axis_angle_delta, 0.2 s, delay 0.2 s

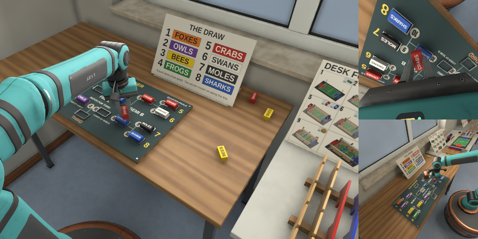R 462 253 878, 1 -1 -100, -87 49 -1, 23. Camera 108 -400 1556, 49 51 -71, 72 -69 0

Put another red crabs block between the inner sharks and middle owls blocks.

position: -3.5 9.5 -0.7; rotation: 0.01 0.02 1.00 37.2; gripper: 0.0
